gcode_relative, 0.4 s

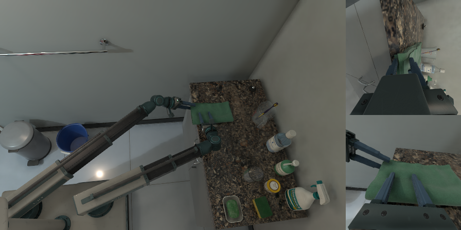R 483 -790 895, 92 0 -39, 0 -100 0, 48. L 545 -721 888, 0 -90 -43, 0 -43 90, 33. Camera -75 -442 2075, 43 -12 -90, -11 -99 7

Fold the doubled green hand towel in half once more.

T2 G91 G1 X-1.0 Y2.6 Z7.9 A-1.9 B-0.3 C0.0 S36.2
